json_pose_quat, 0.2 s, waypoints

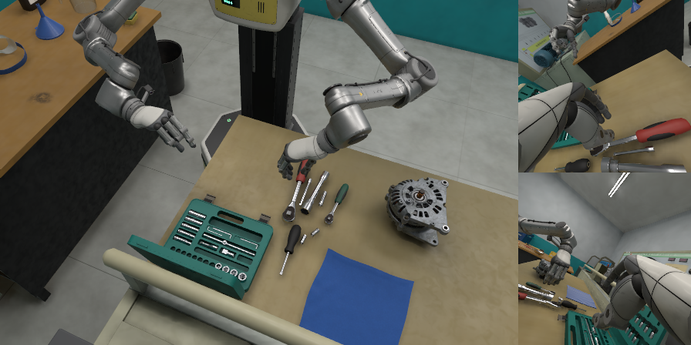R 646 60 211, 10 73 -68, 23 64 73, 37, tips 13 14 134, 16 88 135, 6 47 80, -11 43 72. L 536 337 111, 1 -1 -100, -31 95 -1, 20, tips 16 -33 134, 25 -69 135, 6 -69 135, -11 -70 131. Camera 1195 484 993, -55 -22 -80, -38 92 1
{"right": {"position": [0.646, 0.060, 0.211], "rotation": [0.000, 0.128, 0.907, 0.402], "gripper": 0.037, "thumb": [0.013, 0.014, 0.134], "index": [0.016, 0.088, 0.135], "middle": [0.006, 0.047, 0.080], "ring": [-0.011, 0.043, 0.072]}, "left": {"position": [0.536, 0.337, 0.111], "rotation": [0.002, -0.157, 0.988, -0.003], "gripper": 0.020, "thumb": [0.016, -0.033, 0.134], "index": [0.025, -0.069, 0.135], "middle": [0.006, -0.069, 0.135], "ring": [-0.011, -0.070, 0.131]}}

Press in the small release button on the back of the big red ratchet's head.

{"right": {"position": [0.653, 0.095, 0.201], "rotation": [0.000, 0.055, 0.898, 0.436], "gripper": 0.038, "ring": [-0.011, 0.043, 0.071]}, "left": {"position": [0.528, 0.345, 0.096], "rotation": [-0.001, -0.096, 0.995, 0.000], "thumb": [0.015, -0.032, 0.134], "middle": [0.006, -0.070, 0.135]}}
